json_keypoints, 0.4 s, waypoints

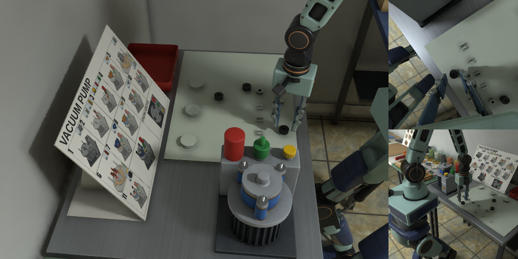R 306 -132 57, 0 0 -100, 90 -44 0, 38. Base. Camera 602 641 873, -4 -68 -73, -100 9 -2
{"arm": {"points": [306.2, -132.1, 177.2, 280.0, -118.9, 57.3, 332.2, -144.3, 57.2]}, "base": [0.0, 0.0, 0.000]}

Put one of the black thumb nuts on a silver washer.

{"arm": {"points": [305.7, -131.8, 153.2, 280.1, -118.8, 33.2, 332.2, -144.4, 33.3]}, "base": [0.4, 0.0, 0.000]}
